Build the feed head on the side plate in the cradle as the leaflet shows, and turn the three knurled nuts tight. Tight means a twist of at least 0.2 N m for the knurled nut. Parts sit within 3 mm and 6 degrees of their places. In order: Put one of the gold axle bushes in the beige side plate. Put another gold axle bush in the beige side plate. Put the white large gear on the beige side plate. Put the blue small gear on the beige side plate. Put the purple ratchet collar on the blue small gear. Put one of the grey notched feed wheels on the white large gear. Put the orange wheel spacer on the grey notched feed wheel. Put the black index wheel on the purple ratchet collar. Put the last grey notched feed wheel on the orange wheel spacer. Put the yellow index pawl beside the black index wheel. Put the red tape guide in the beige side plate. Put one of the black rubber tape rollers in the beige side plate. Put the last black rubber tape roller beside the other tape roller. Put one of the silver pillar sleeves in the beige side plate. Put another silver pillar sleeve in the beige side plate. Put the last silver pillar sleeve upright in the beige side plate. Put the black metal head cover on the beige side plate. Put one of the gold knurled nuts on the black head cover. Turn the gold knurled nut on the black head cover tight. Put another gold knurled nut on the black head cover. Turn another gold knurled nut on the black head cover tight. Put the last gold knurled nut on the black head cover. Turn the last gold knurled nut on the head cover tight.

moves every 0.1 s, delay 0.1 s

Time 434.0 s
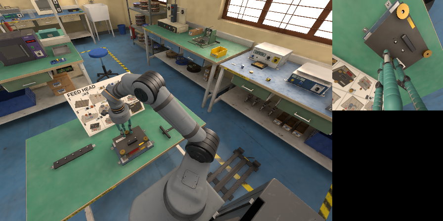C547 R436674366500600500568500427035e482572340

R500500500500440500500e500499500
R501500500500441500500
R500500500500441500500
R500500500500440500500
R500500500500440500500
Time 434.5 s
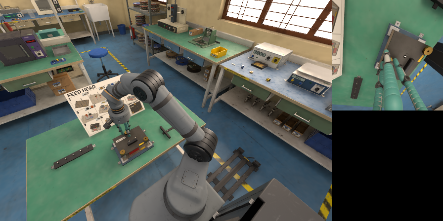C547 R436674366500600500596500529035e481571341

R500500500500440500500
R500500500500440500500e500500500
R500500500500440499500
R501500500500441499500
R499500500500441500500
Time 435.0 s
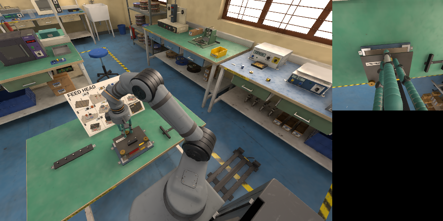C547 R436674366500600500515500599035e480570341

R500500500500441500500
R500500500500441500500
R500500500500441500500e500500500
R500500500500440500500
R500500500500441500500
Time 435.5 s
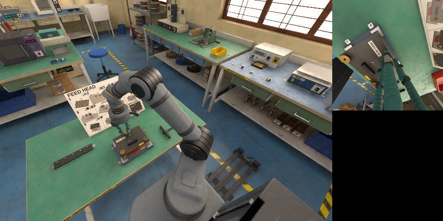C547 R436674366500600500418500557035e480568341

R500500500500441500500
R500500500501441500500
R500500501501444500500
R500500500500465499500
hold
